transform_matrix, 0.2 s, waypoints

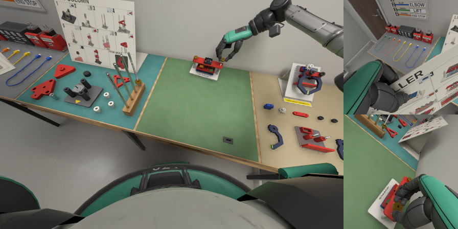R 588 -309 965, 1 6 -100, 33 94 6, 14, tips 15 30 124, 24 59 125, 6 60 125, -11 42 56, -22 42 51. L 344 625 1323, 7 -27 -96, -79 -60 11, 0, tips 15 -35 124, 21 -48 125, 4 -47 124, -12 -45 121, -27 -48 109. Base. Head -6 56. Camera 109 -7 1313, 48 -6 -87, -10 -99 1
right matrix: -0.943 0.333 0.010 0.588 0.333 0.941 0.055 -0.309 0.009 0.055 -0.998 0.965; gripper: 0.014; thumb: 0.015 0.030 0.124; index: 0.024 0.059 0.125; middle: 0.006 0.060 0.125; ring: -0.011 0.042 0.056; little: -0.022 0.042 0.051
left matrix: 0.604 -0.794 0.072 0.344 -0.754 -0.599 -0.270 0.625 0.258 0.109 -0.960 1.323; gripper: 0.000; thumb: 0.015 -0.035 0.124; index: 0.021 -0.048 0.125; middle: 0.004 -0.047 0.124; ring: -0.012 -0.045 0.121; little: -0.027 -0.048 0.109
base: 0.000 0.000 0.000
head: -0.101 0.971

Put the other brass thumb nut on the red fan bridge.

right matrix: -0.942 0.335 0.014 0.596 0.335 0.941 0.046 -0.319 0.002 0.048 -0.999 0.964; gripper: 0.000; thumb: 0.016 0.043 0.120; index: 0.022 0.052 0.123; middle: 0.006 0.055 0.123; little: -0.022 0.041 0.051
left matrix: 0.604 -0.794 0.070 0.343 -0.755 -0.598 -0.270 0.626 0.256 0.111 -0.960 1.324; thumb: 0.015 -0.059 0.115; index: 0.019 -0.029 0.115; middle: 0.004 -0.043 0.122; ring: -0.012 -0.043 0.120
